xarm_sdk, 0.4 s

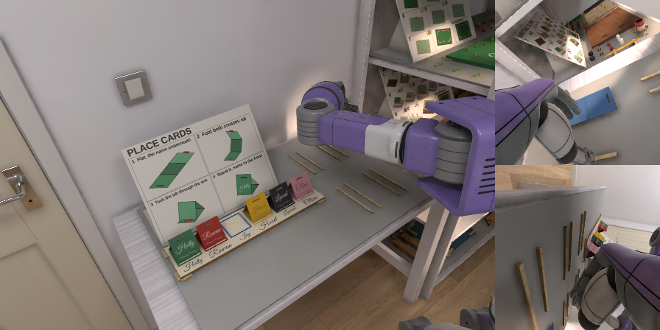R 462 15 871, 75 44 -50, -53 85 -4, 0, tips 22 44 81, 17 47 124, 6 44 74, -10 40 66. L 624 165 890, -1 0 -100, -64 77 0, 58, tips 15 -11 125, 21 -83 126, 4 -83 126, -13 -84 122. Base. Camera -381 595 1531, 81 -4 -58, -11 -99 -9
right.set_servo_cartesian([461.8, 14.8, 870.7, -175.2, 59.9, -144.0])
right.set_gripper_position(0)
right.move_thumb(21.5, 44.0, 80.5)
right.move_index(17.4, 47.5, 124.3)
right.move_middle(5.9, 43.8, 74.4)
right.move_ring(-9.7, 39.8, 66.4)
left.set_servo_cartesian([623.7, 164.7, 889.6, 180.0, -0.5, -140.2])
left.set_gripper_position(511)
left.move_thumb(14.9, -10.5, 124.8)
left.move_index(20.8, -83.1, 125.6)
left.move_middle(3.6, -83.4, 125.6)
left.move_ring(-12.9, -83.9, 121.7)
base.move(0.0, 0.0, 0.0)

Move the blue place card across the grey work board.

right.set_servo_cartesian([462.0, 14.8, 871.6, -175.2, 60.0, -143.9])
right.move_thumb(21.5, 44.1, 80.6)
right.move_index(17.4, 47.2, 124.8)
right.move_middle(5.9, 43.7, 75.0)
left.set_servo_cartesian([671.0, 110.1, 863.5, 180.7, -0.1, -152.5])
left.set_gripper_position(514)
left.move_thumb(15.0, -11.0, 124.7)
left.move_index(20.8, -82.5, 125.6)
left.move_middle(3.7, -82.7, 125.6)
left.move_ring(-12.8, -83.2, 121.7)
